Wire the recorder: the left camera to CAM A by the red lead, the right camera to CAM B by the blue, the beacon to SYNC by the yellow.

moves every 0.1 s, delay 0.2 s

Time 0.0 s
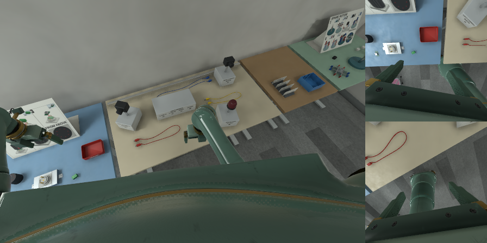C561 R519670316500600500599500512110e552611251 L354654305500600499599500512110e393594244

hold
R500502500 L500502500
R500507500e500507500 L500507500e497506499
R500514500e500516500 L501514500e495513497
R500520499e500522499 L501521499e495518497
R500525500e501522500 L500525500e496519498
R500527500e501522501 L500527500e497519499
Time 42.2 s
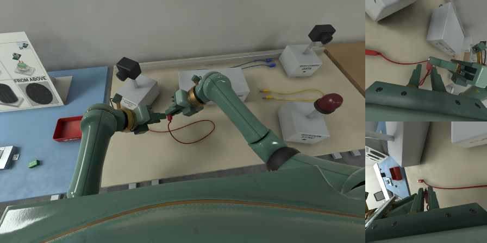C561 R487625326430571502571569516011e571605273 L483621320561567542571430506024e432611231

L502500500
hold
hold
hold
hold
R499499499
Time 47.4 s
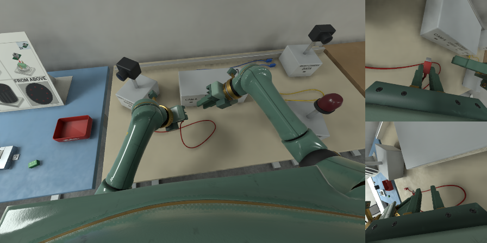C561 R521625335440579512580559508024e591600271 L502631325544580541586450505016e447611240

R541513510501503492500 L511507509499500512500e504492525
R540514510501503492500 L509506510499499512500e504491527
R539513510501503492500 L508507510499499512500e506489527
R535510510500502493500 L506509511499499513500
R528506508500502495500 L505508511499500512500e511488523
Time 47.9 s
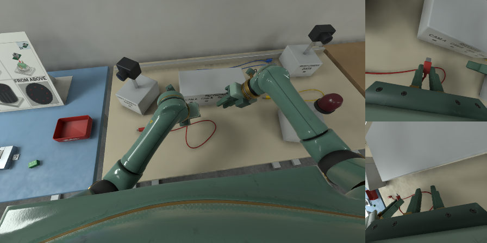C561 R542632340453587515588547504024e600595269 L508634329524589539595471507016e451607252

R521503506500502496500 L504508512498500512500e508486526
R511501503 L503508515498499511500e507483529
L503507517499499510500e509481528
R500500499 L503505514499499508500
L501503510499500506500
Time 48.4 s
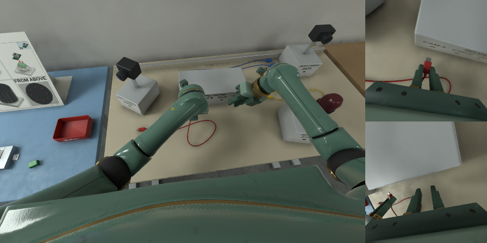C561 R554634344459590516591541502024e604593269 L510639336503593537599493509016e456600266

L500501505
hold
hold
hold
hold
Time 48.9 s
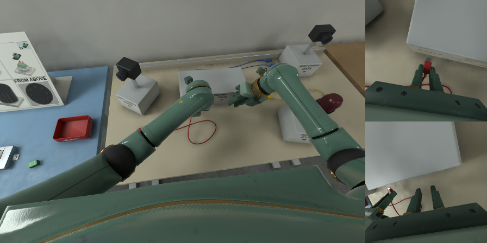C561 R554634343459590516591541502024e604593268 L510641340497593536600500509016e459595272

hold
L500500501501500500500
L500500502
L500501503
L499501503501500500500
L499501503
L499500503
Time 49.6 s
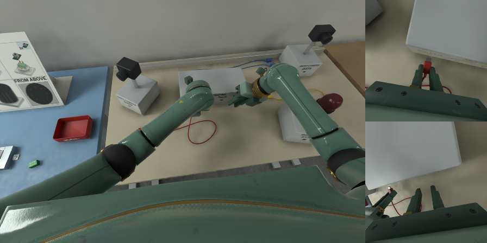C561 R554634344459590516591541502024e604593268 L510641341497593536600500509016e459594272

L500499502
hold
hold
hold
hold
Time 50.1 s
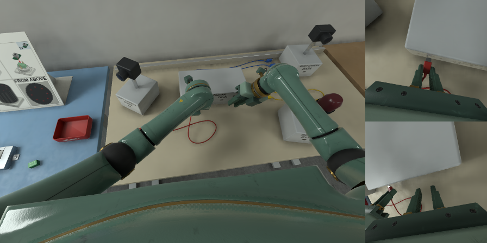C561 R554634343459590516591541502024e604593268 L510641342497593537600500509016e459594273

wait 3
L499498499
L498498500
hold
L499500501
L500500502
L500499503
L500499503
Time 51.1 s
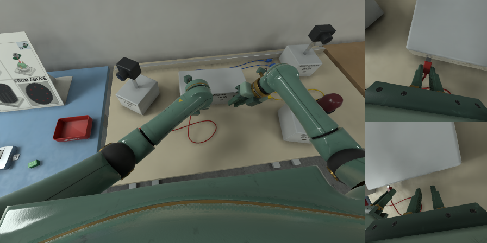C561 R554634343459590516591541502024e604593268 L510641343497593537600500509016e459594273

L499499504
hold
hold
L499499503
hold
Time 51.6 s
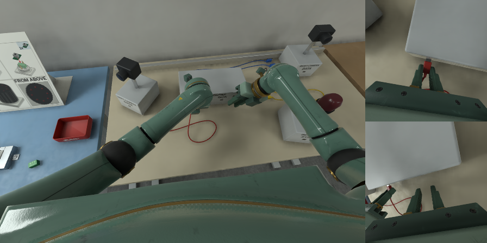C561 R554634344459590516591541502024e604593269 L510641344497593537600500508016e459593274

L499500504
L498500504
L498500504
hold
L498500504
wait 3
L498500505
hold
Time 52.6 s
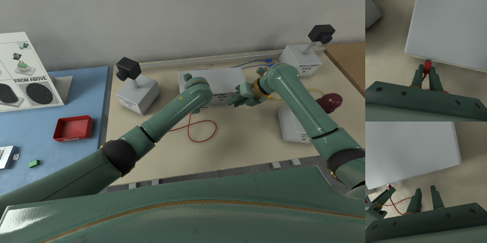C561 R554634344459590517591541502024e604593269 L510641344497593537600500508016e459593274

L498499506
hold
L497499505
hold
hold
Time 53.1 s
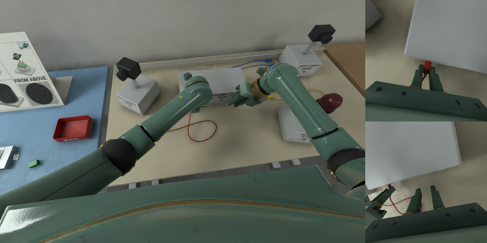C561 R553634344459590516591541502024e604593269 L510641345497593536600500508016e460592275

hold
L498499504
L497499505
L497499505
L497499506
L497499507
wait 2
L497500505
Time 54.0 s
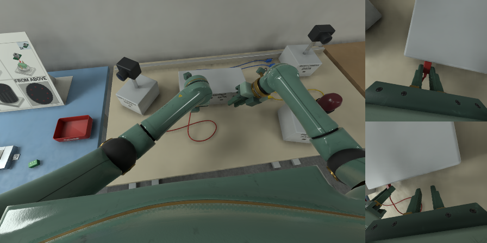C561 R554634344459590517591541502024e604593269 L510641346497593536600500508016e460592276

L498500503
L498500501
L499500499
L499500498
L499499497
hold
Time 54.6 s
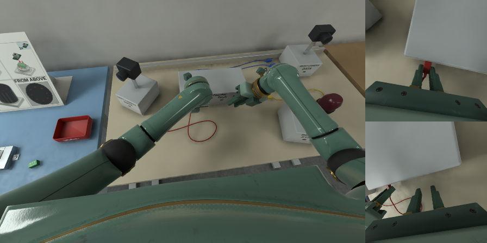C561 R554634343459590516591541502024e604593268 L510641345497593537600500508016e459593274

hold
L499500498500500500515
L499500499500500500511
hold
L500498501
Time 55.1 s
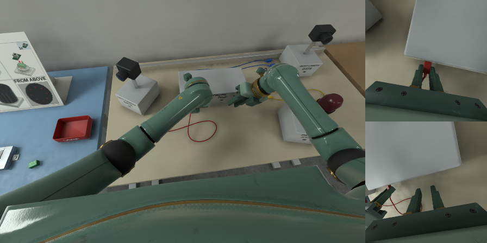C561 R553635343459590516591541502024e604593268 L510641345497593538600500508021e459593274

L500491501e499498503
L500483500
L500479499
L500480499
L500487500
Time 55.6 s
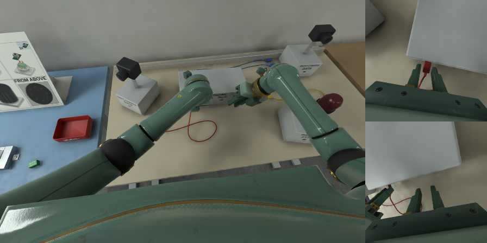C561 R554634343459590516591541502024e604593268 L509638345497593538600500508027e459592275

hold
hold
hold
L495496496
R499499499500499500500 L488492492500500498500
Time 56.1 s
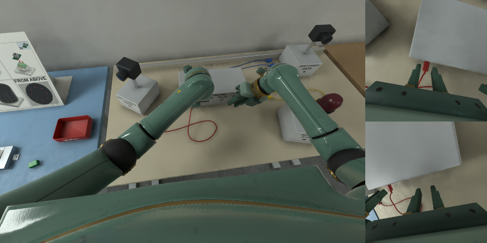C561 R554634343459590516591541502024e604593268 L509632345497593537600500508027e460592275

R496497497500497499500 L479486488500500497500
R493494493500495498500 L473482484499500497500e481515486
R488492490500491497500 L471480482499500496500
R482490488500488496500 L469480481499500496500
R478489486500486495500e494499510 L465483481499501495500
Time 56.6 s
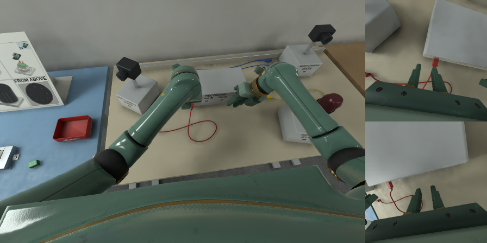C561 R552633342460591514592539507024e604592269 L500625339502593537600495508027e454597270

R476488485500485496500 L462486483499501495500
R475489485501485496500 L461491483499500495500
R475490486501485495500 L461495483498500495500
R474491487501484495500 L461497484498500495500e478509481
R473491487501484496500 L460497485499500495500
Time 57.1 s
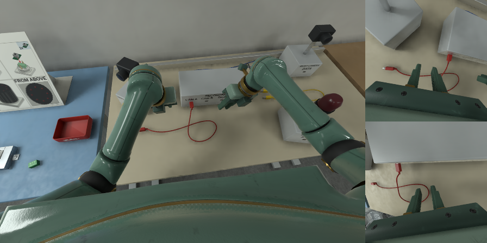C561 R540628334465594506590532531024e602591274 L482618330511593536599485507027e445605259

R473492488501484496500 L460498487499501495500
R472493489501484496500e481501516 L460498489499501494503
R471495490502485496500 L460498489499500494500
R469497491502485497500 L459497489499500495496
R469497491502485497500 L459498489499501495500
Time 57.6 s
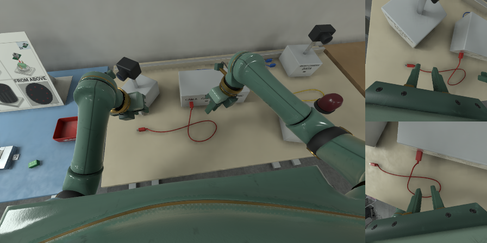C561 R525624328472596499579524557024e594591283 L461617323521591535597475506030e432608249

R470497491503484497500 L458499490499501494500e473497484
R469499491503484497500 L459499490499500494500
R468502492503484498500e470504507 L459497490499500495500e476495485
R467503493503485498500 L458498492500500495500
R465503494504485498500 L457499493500500495500
